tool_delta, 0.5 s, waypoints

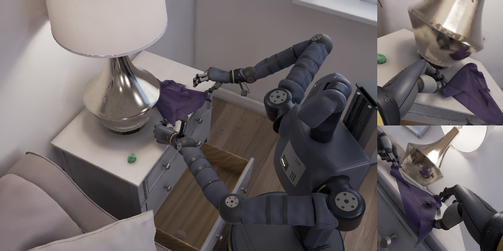R 65 1216 1298, -69 72 7, -72 -69 -5, 57, tips 15 9 124, 24 81 125, 6 81 125, -10 41 66, -21 39 59. L -83 1226 1089, 9 49 86, 99 0 -10, 0, tips 17 -43 125, 25 -51 126, 6 -46 125, -10 -43 56, -22 -42 51. Camera 2007, 1 75 66, 100 -1 0

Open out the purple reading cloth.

R494468493475490492496t500504500i500500500r500500499l500500500 L499500500500500500500t503466481i494519491m497515489r500500500l501501501
